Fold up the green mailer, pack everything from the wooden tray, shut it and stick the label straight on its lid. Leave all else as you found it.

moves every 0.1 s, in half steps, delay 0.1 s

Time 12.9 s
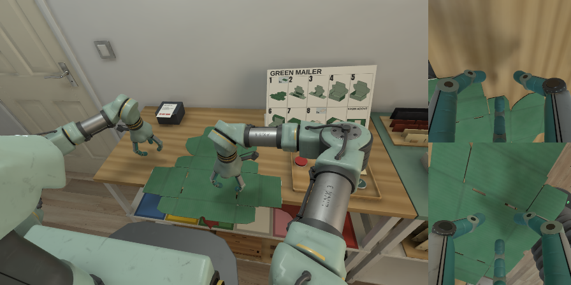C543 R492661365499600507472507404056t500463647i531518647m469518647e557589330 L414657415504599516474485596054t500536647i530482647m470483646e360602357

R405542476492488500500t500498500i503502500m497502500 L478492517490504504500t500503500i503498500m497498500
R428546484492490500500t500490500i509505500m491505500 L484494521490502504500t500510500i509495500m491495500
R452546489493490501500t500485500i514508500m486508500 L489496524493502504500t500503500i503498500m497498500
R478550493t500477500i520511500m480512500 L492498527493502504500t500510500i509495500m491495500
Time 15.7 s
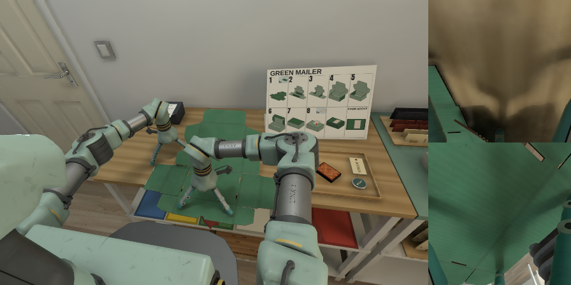C543 R473676361497600492481491402142t500390627i592553633m408553633e538601339 L432676424503600499479501598142t500608627i594446630m407447632e394608365

Rt500502501 L494472446493490469500e416526479
R500510492 L493470442494488476500m493495491
Rt500502501 L493472442495488488500m491494490
L497474443495488494500m491493489
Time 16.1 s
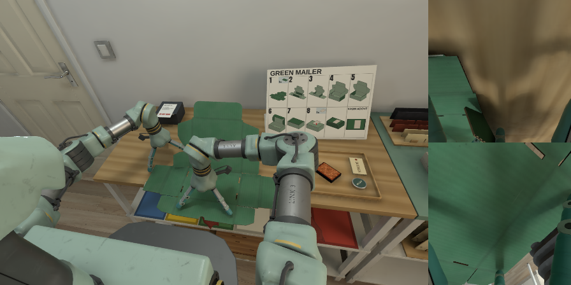C543 R473676361498600492481492402142t500391627i592553633m408553633e538601339 L431672415518598497473508596142t500608627i594446630m408449632e378612362

L499482452496492498500m490492489
L504496499499502499500m490491489
L512508551501514501500m490490488
L519522583504522513500m492491489
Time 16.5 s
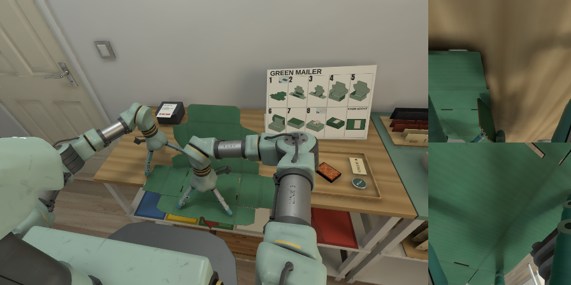C543 R473676361498600493480492402142t500391627i592553633m408553633e538601339 L430671411519598497470509595142t500608627i594446630m404446629e371613359

L520528584506522521500m494494491
L515518557506514521500
L506506524m497499495
L500498506m497499495
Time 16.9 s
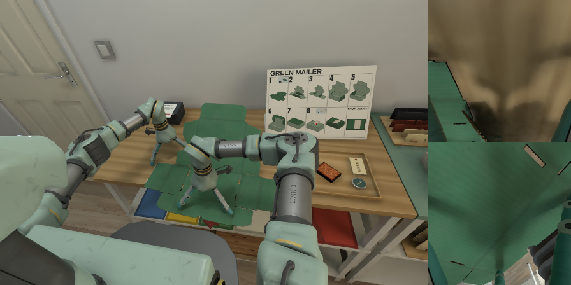C543 R473676361497600492480492402142t500391627i592553633m408553633e538601339 L433676424507600497480504598142t500608627i594446630m401440625e391609365

Lm498501496
Lm498501496
R499508490490498501500 Lm499501495
Lm498500494
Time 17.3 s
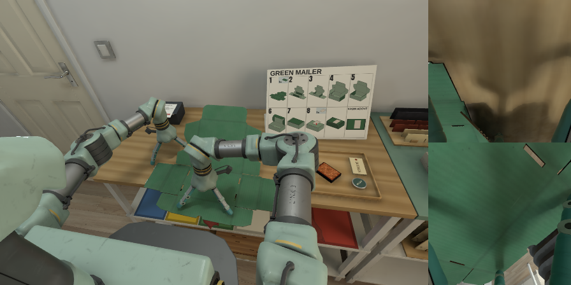C543 R473676361497600492480491402142t500391627i592553633m408553633e538601339 L433676425506600498480503598142t500608627i594446630m403443627e393609365

Lm497499491
Lm495498489
L494494503501502501500m494497487
L475486523502510509500m493497486
L451476542504516513500m493497486
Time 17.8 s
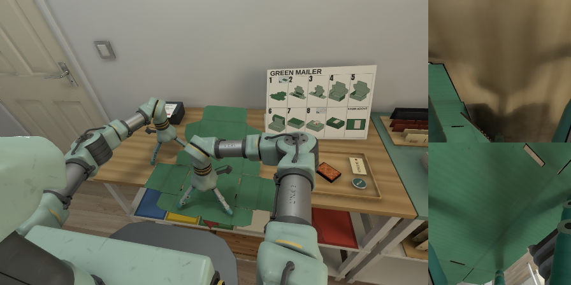C543 R473676361497600492480491402142t500391627i592553633m408553633e538601339 L432676425506600498480503598142t500608627i594446630m402443626e393609365

L429464538504508516500m495498488
L414460522504496516500m499500495
L407466496506486516500m504502502
L411476474505484514500m507503507
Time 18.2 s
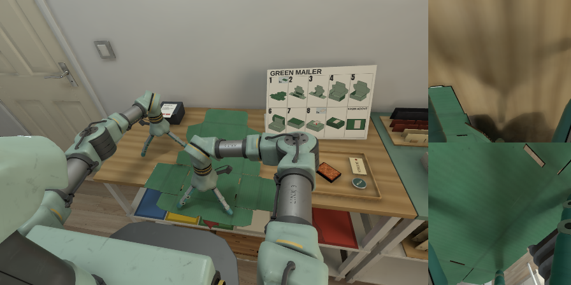C543 R473676361497600492480491402142t500391627i592553633m408553633e538601339 L420670433497600500485499599142t500608627i594446630m397441620e397603366

L422488447505486514500m506503506
L438500435504488513500
L459526437
Rt500502502 L477546448e456540478
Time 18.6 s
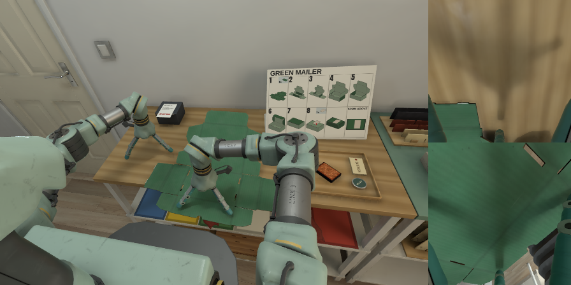C543 R473676361497600492480491402142t500391627i592553633m408553633e538601339 L405668426487599504476493597142t500608627i594446630m407446632e376601363

L488540460
L493520466500498500500
L494504467500496500500m496497494
L493504466499494501500m496496494
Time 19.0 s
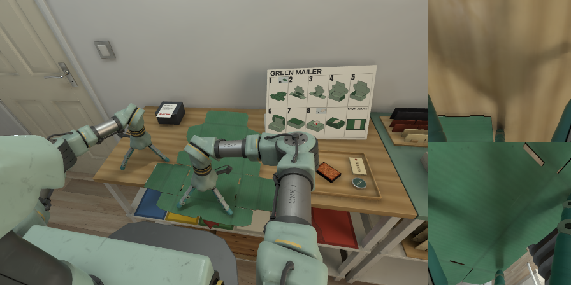C543 R473676361497600491480491402142t500390627i592553633m408553633e538601339 L401674418487599504475493596142t500608628i594446630m406447632e367607359

Rt500503502 L492502464499492501500m497496493
R503510492492496500500 L490502463499492501500m498496493
R513510493492486500500t500503502 L490500463499492501500m498496493
R521510497492480500500 L492500467499494501500m498495492
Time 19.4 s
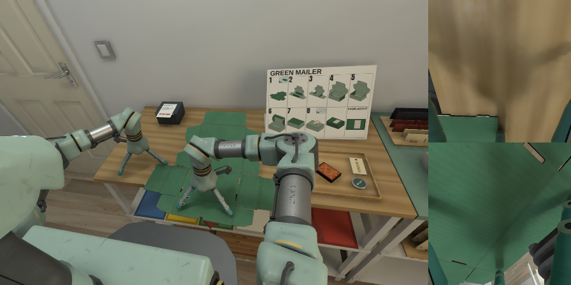C543 R473676360497600491481491402142t500391627i592553633m408553633e538601339 L399675411487599503469493595142t500608628i594446630m403446629e361607356

R519508497490484501500 L495500477m497494490
R512508495490492501500 L499500487500500503500m496494489
Lm496494488
R504510496 Lm495495488
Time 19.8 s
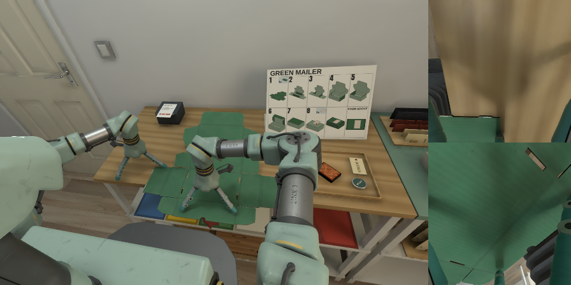C543 R475676360498600491490491401142t500391627i592553633m408553633e539600339 L398675407487599502466494594142t500608628i594446630m401442625e358608355

L503496500m495496488
Lm500501498
Lm505505506
L504496502m506506508
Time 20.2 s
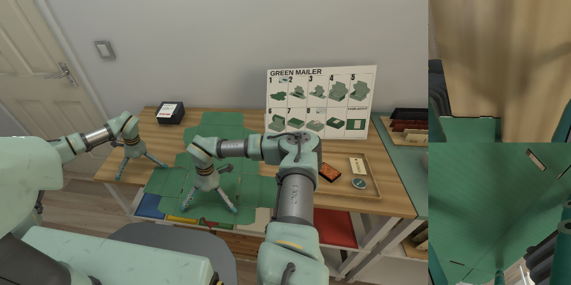C543 R476676360498600491490491401142t500391627i592553633m408553633e539600339 L398675407486599502466493594142t500608628i594446630m398438620e358607355

Lm502503503
L501498501m501502501
Lm501502500
Rt500501502 Lm501502500
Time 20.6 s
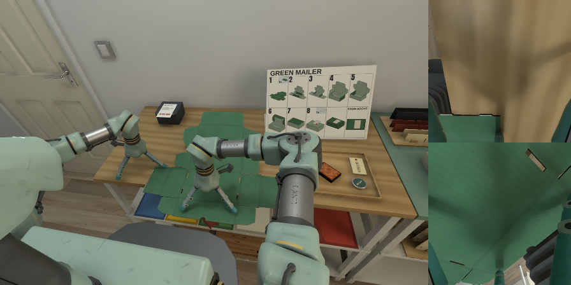C543 R476676360498600491490491401142t500391627i592553633m408553633e539600339 L398674407486599502467493594142t500608627i594446630m403443627e358607355

L500500500m501503499
R504498496 L500490506m501503498
R504474496493502498500t500502502 L502470517501502501500m499501496
R513448496496516493500 L502450511m497500493
R526430495505544479500t500501500 L498440480500500500500m498499496
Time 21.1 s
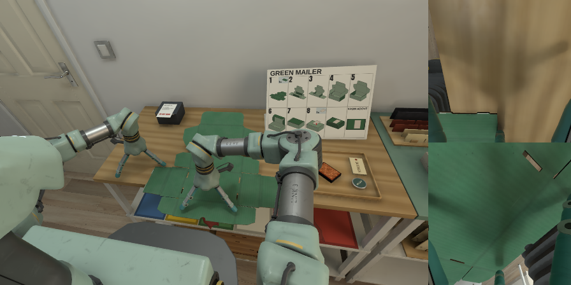C543 R476674360499599489489489401142t500392628i592553633m408553633e539599339 L398672410487599502467493594142t500608628i594446630m405446630e359606356

R543428496514570468500t500499499 L493448442500496497500m500499498
R550440495519580461500 L494470419500492494500
R558456498520582460500t500499499 L498490409499488493500
R562468503520582460500 L504498407498486491500
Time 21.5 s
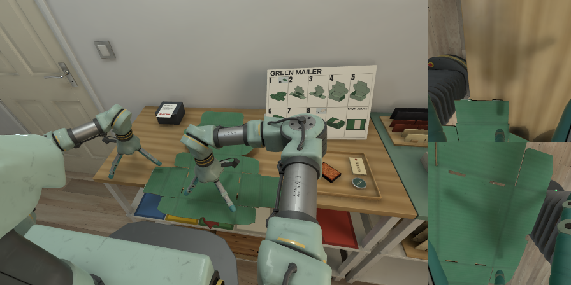C543 R484661360516599495447504415142t500391628i592553633m408553633e540589339 L397664399489599503464493593142t500608628i594446630m407447632e352602352

R558482504519578464500 L508498406499486493500
R541500503515566470500 L513500404499488496500m497498496
R521522499511548476500 L515502404500490497500
R509544498506524486500 L521504407499492499500
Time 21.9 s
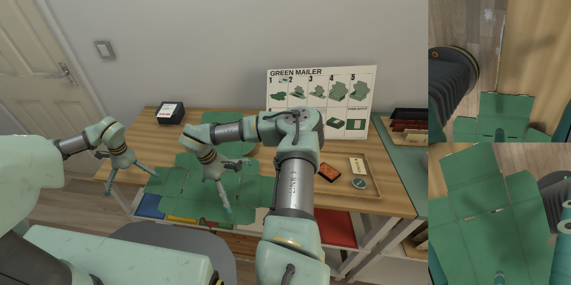C543 R494659361535594494417528451142t500391627i592553633m408553633e537584340 L399664382492600502456495590142t500608628i594446630m408447633e343604346

R506552495502508493500 L525504412500492500500
R512544492497500494500 L530502418499494501500
R519530491496500493500 L536500421499494501500
R523520490495500491500m495503495 L543500425499494501500
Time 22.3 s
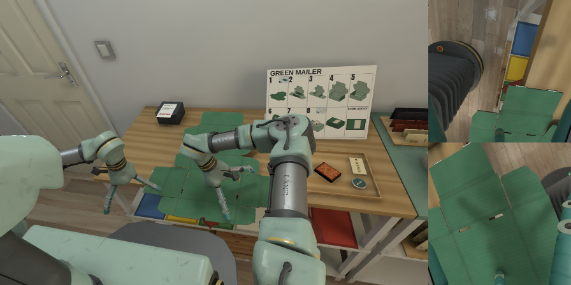C543 R495667360540592492416533457142t500391627i592553633m407554632e534590341 L403665365492600501452495588142t500608628i594446630m408447633e341607343

R523522492492500491500m496502495 L548502428500494503500
R517520495m499500497 L554504429500496503500
R509516498492500491500m503498501 L558504427500496503500
R506514497m503498501 L567506428500496503500
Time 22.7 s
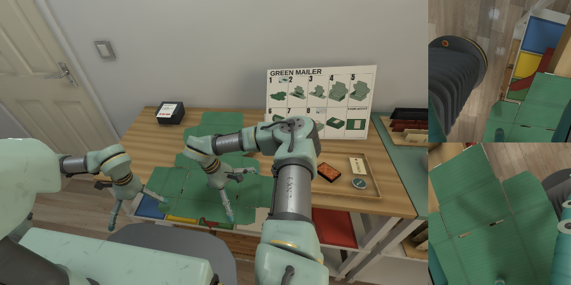C543 R498669359539592493416532456142t500391627i592553633m400558624e536590340 L412666351491600502449494586142t500608628i594446630m408447633e347610347

Rm503497501 L559504440
Rm502498500 L535502465
Rm501498498
Rm500499497
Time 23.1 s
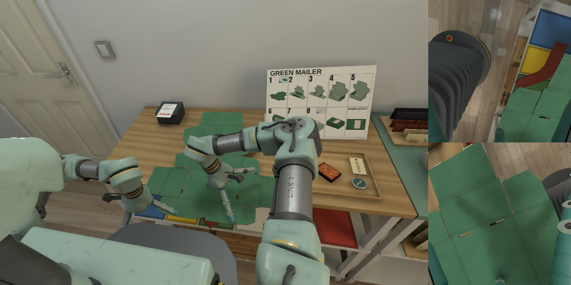C543 R498669359539592493416532456142t500391627i592553633m400558624e537590340 L421667342489599502448493585142t500608628i594446630m408447633e359615353

Rm499499496 L500498500500500500500
Rm498500495
Rm498501494
R506514503m497501493 L503498506 B498500500
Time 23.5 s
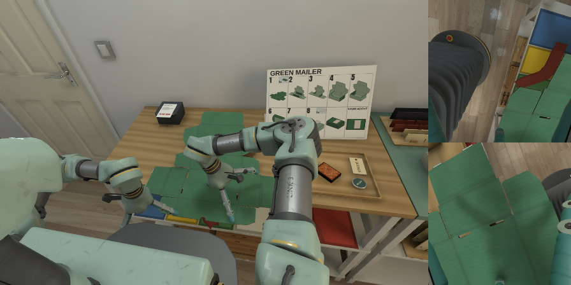C543 R498669359539592493416532456142t500391627i592553633m399558623e537590340 L421667342489599502448493585142t500608628i594446630m408447633e359615353

R507512510m497501493 L502498511 B495500500
R505512514m497501493 L504498516 B491500500
R505510517m498500494 L503498519 B489500500
R505510517m499500494 L503498519 B490500500
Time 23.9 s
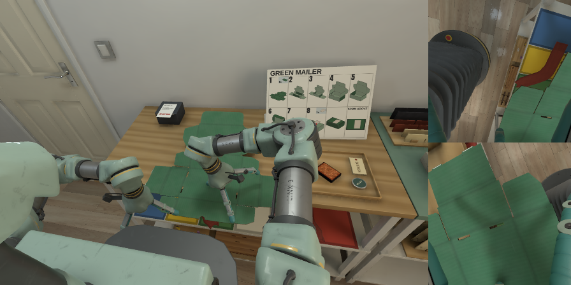C543 R498669359539592492416532456142t500391627i592553633m395560618e536590338 L421667342489599502448493585142t500608628i594446630m408447633e359614352

R505508514m500501496 L504498516 B492500500
Rm501502496 L504498513
Rm501502496
Rm501502496
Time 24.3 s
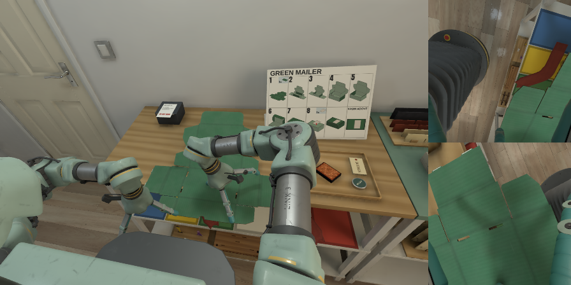C543 R498669359540591492416533457142t500391627i592553633m395560617e534590336 L421667342489599502448493585142t500608628i594446630m408447633e358614349

Rm500501496
Rm500501496
Rm500500496
Rm500500496 L500498497
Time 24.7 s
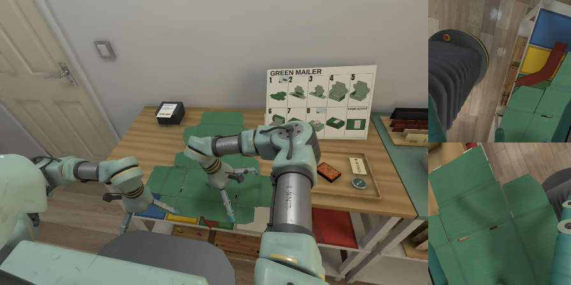C543 R499669359540591492416533457142t500391627i592553633m395561617e534590336 L422667342489599502448493585142t500608628i594446630m408447633e358614349

Rm500500496
Rm500501496
Rm500501496
Rm500501496
Rm500500496
R500500500500500500500m500500496 L507508493
R501508501m500500496 L528536477501498499500e529518508
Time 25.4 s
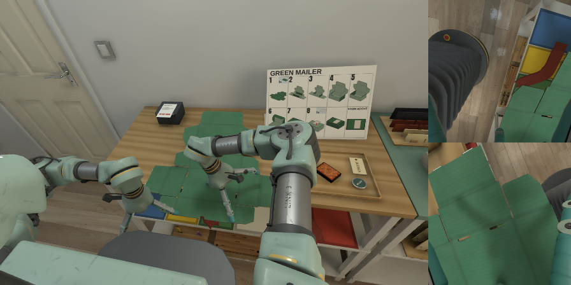C543 R499669359540591492416533457142t500391627i592553633m395561617e534590336 L422667342490599502448493585142t500608628i594446630m408447633e358614349

R503514500m500501495 L545566467506496497500e542530513
Rm499501495 L541582473513490493500e532534506
Rm500500496 L526574490519484488500e514524498
R503508497m500500496 L514540501517476489500e503508500
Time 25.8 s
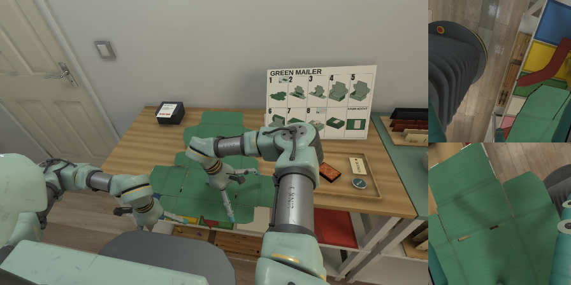C543 R499670360537593494415531457142t500391627i592553633m395561617e536591335 L428679338492599507444490582142t500608628i594446630m408447633e365618350

Rm500500496 L511498500510472493500e508490509
Rm500500496 L510458493496468498500e512478513
Rm500500496 L512434489486468499500
Rm500500496 L516422499484468501500m495498494
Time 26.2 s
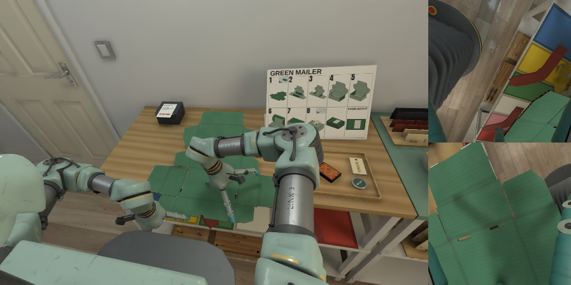C543 R498670360537593494415531457142t500391627i592553633m395561617e536591335 L430679337494599509429489570142t500608628i594446630m410446634e367618351

Rm500501496 L516424518489472500500m492498491
Rm501501496 L514436544494482497500m489498488
Rm501502496 L509452565497494494500m487498486
Rm502503496 L505468579499502496500m486498484
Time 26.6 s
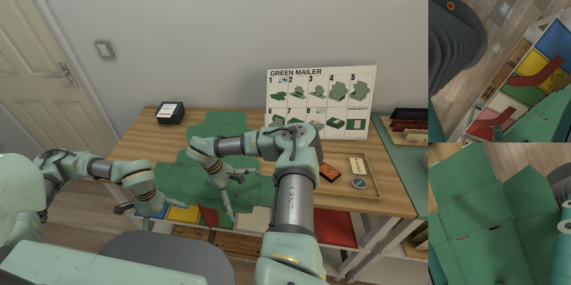C543 R499670361537593494415532458142t500391627i592553633m394558617e536591335 L433666341493600501420494560142t500608628i594446630m412446636e369612354

Rm502503496 L504480581500506497500m486497482
Rm502504496 L505492574501508499500m485497480
Rm502504496 L506498560501508499500m486498481
Rm503504496 L504498537m488499483
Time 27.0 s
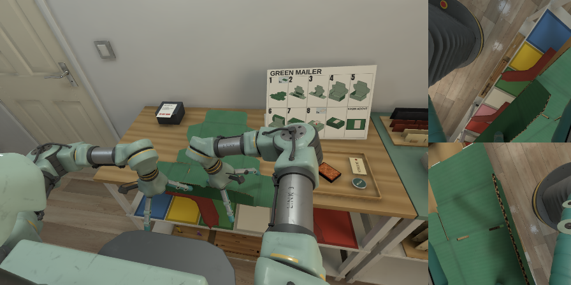C543 R498670361537593494415532459142t500391627i592553633m394559617e536591335 L433664355494600500424495564142t500608628i594446630m403443627e367607354

Rm503505496 L503496503501498499500m491499485
Rm503505496 L496494452501488499500m493499488
Rm503504496 L493496409500484500500m495498489
Rm502504496 L491506386501488501500m496498490
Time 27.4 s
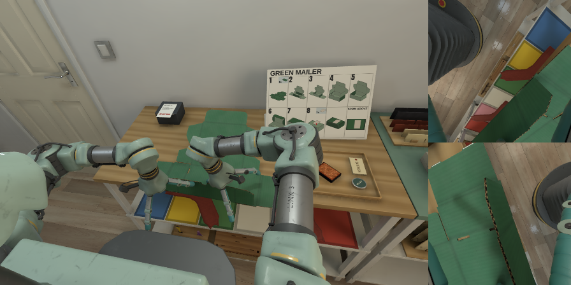C543 R499670361537593494414532459142t500391627i592553633m395560617e536591335 L433664353495600501422496563142t500608628i594446630m395443620e367607354

Rm502504496 L482516394500496503500m497498491
Rm502504496 L452512441500510503500m501499496
Rm502503496 L417504492497522503500m508501507
Rm502503496 L383494526497528503500m509502510
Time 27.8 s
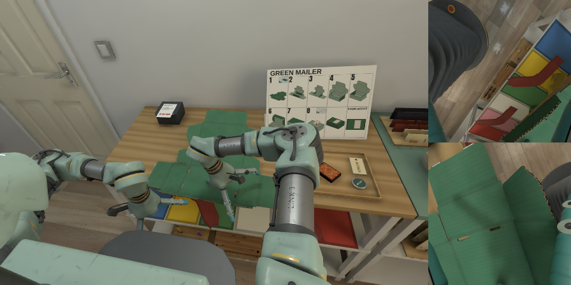C543 R499670361537593494414532459142t500391627i592553633m395561617e536591335 L427666337493600502423494563142t500608627i594446630m395442619e365611353

Rm502503496 L368492540497530500500m507502507
Rm502503496 L369490555499528501500m503501502
Rm502503496 L387492569499526501500
Rm502503496 L419494580499524501500
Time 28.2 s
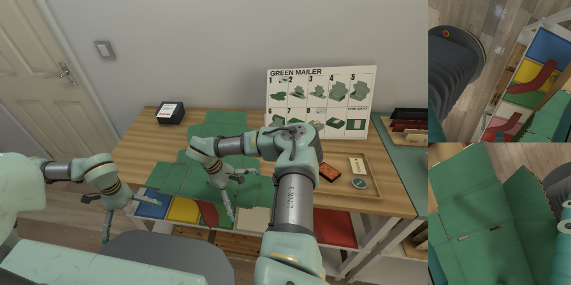C543 R498670361537593494414532459142t500391627i592553633m395561617e536591335 L403665346493600501436495577142t500608627i594446630m405445629e340603339

Rm502502496 L452496590499522501500
Rm502502496 L483496600499520501500
Rm501502496 L502496609500518500500
Rm501502496 L513494618501518501500
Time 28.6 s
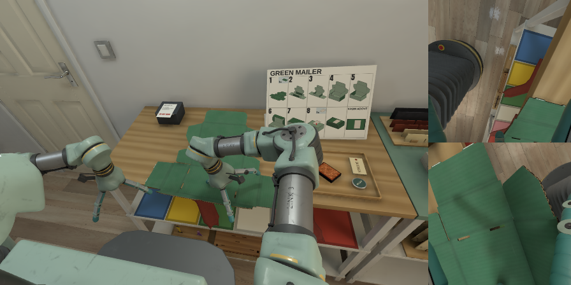C543 R499670361537593494415532459142t500391627i592553633m395561617e536591335 L394665364493600500448496585142t500608628i594446630m405445629e334599334

Rm501502497 L516494624501516501500
Rm501502497 L517494625501516501500
Rm501502497 L517498622500514500500
Rm501502497 L520498623501514501500
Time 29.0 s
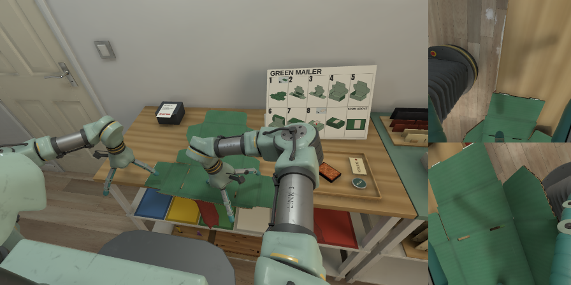C543 R499670361537593494415532459142t500391627i592553633m395561617e536591335 L397664388493600500457497590142t500608628i594446630m405445629e344598343

Rm501502497 L522496621501514501500
Rm501502497 L527494619501514501500
Rm501501497 L530494600503512500500
Rm501501497 L522496559503508500500
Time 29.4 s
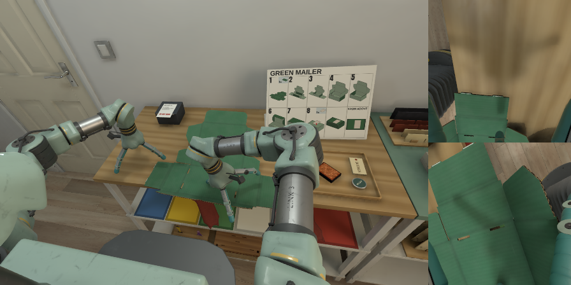C543 R499670361537593494415532459142t500391627i592553633m395561617e536591335 L401664411493600500465498594142t500608628i594446630m405445629e361597353

Rm501501497
Rm501502497 L501498501
Rm501502497
Rm502502497
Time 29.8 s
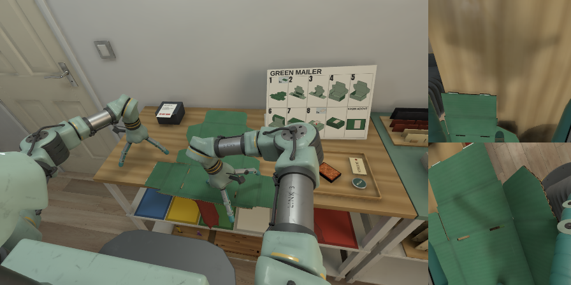C543 R498670361537593494415532459142t500391627i592553633m395561617e536591335 L403664416493600501468497595142t500608628i594446630m405445629e369597356

Rm502502497
Rm502502497
Rm502502497
Rm502502497 L502498496
Rm502502497
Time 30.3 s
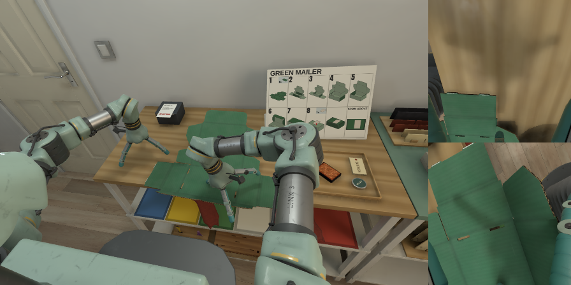C543 R499670361537593494415532459142t500391627i592553633m395561617e536591335 L403664416493600501468496595142t500608628i594446630m405445629e369597357

Rm502502497 L502498496
Rm502502497 L502498496
Rm502502497
Rm502502497 L500498497
Rm502502497 L494508511500506506500
Rm502502497 L485524530502512514500
Rm502502497 L486540532504512513500
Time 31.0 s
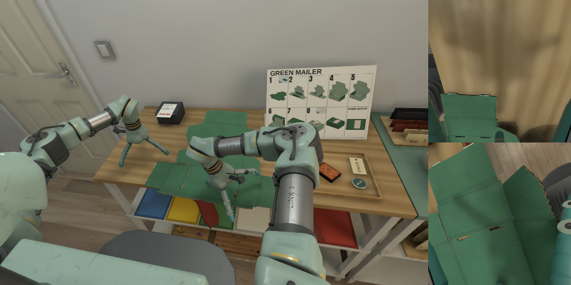C543 R498670361537593494415532459142t500391627i592553633m395561617e536591335 L403665417492600501469496595142t500608628i594446630m405445629e369597357

Rm502502497 L492550518
Rm502502497 L496542498
Rm502502497 L498524483501500501500
Rm502501497 L494506473501498501500
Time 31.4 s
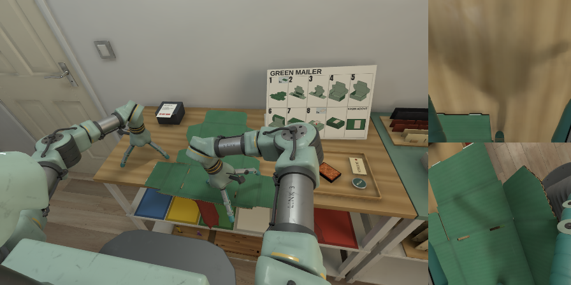C543 R499670361537593494415532459142t500391627i592553633m395561617e536591335 L401674421487599503474494596142t500608628i594446630m405445629e375602358

Rm502501497 L494500467
Rm502501497 L493500466500496500500
Rm502502497 L493500466500494500500
R505506493493494493500m502501497 L492500467499494501500
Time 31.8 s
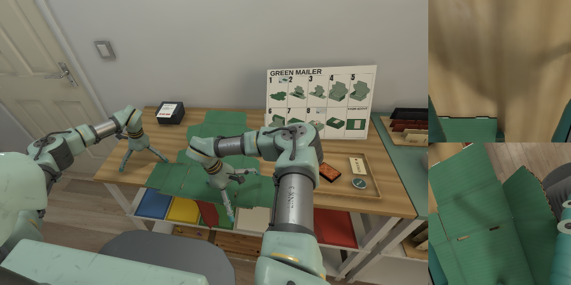C543 R498670360537593494415532458142t500391627i592553633m395561617e536591335 L399675416487599504472493596142t500608628i594446630m404446629e369602356

R507508496493488493500m501501497 L493500469499496501500
R507508496493488493500m501500497 L498494489499498501500m501497500
Rm501500497 L504486516
R506508495493496493500m501501497 L518484546499498496500m502496500
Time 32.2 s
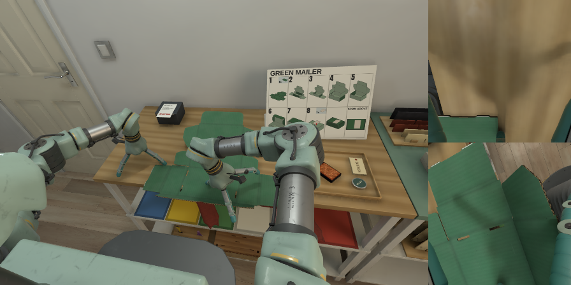C543 R499670361537593496417532454142t500391627i592553633m395561617e536591335 L398675412487599503468493595142t500608628i594446630m403446628e364602354

Rm502501497 L535488565499496487500m501499500
Rm502501497 L550498566498494483500m500501500
Rm502501497 L556508558498494483500
Rm502501497 L545510537499494487500
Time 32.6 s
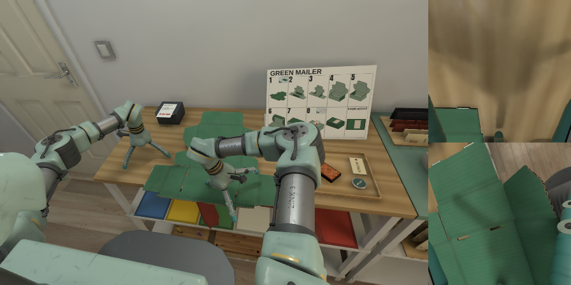C543 R499670361537593496417531453142t500391627i592553633m395561617e537591335 L403673422493600501466497594142t500608628i594446630m405444629e377602359

Rm501501497 L526506517500496492500
R502506493m501501497
Rm501501497
Rm501501497
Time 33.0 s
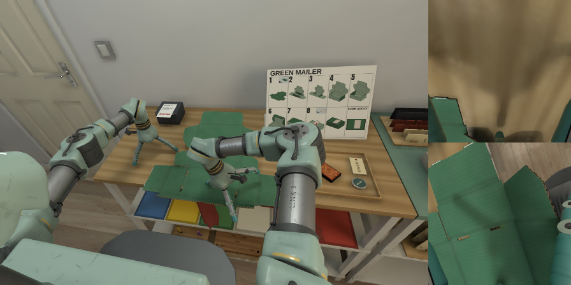C543 R499670361537593496417531453142t500391627i592553633m395561617e537591335 L410675428500600499463501593142t500608628i594446630m405445629e390604361

Rm502501497
Rm502501497
Rm502501497 L499496493
Rm502501497
Rm502501497
